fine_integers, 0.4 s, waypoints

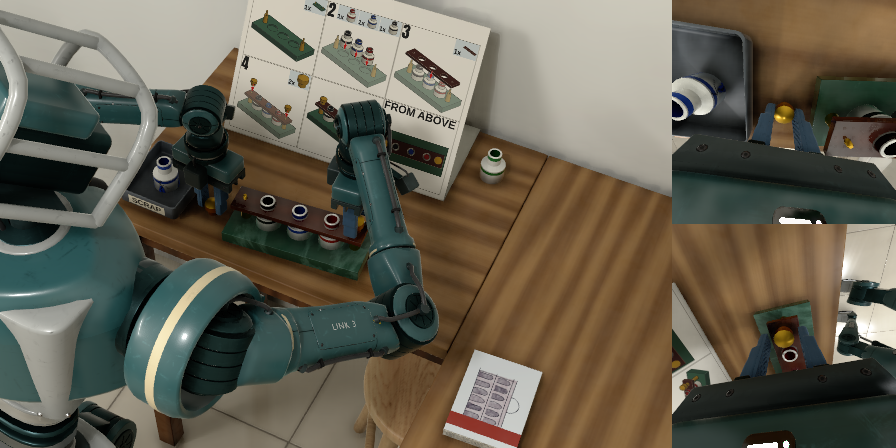R 509 -158 90, 0 0 -100, -98 -19 0, 40. L 462 89 25, 0 0 -100, 0 -100 0, 26. Base. Camera -505 -719 1412, 56 33 -76, 53 -85 2
50912,-15841,8950,-24244,19932,65,3963,46154,8944,2501,-31403,-31,6,2554,0,0,0

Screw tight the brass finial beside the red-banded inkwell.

50884,-15864,8964,-24244,19932,67,3359,46146,8959,2487,-31402,-35,24,2178,-16,11,0
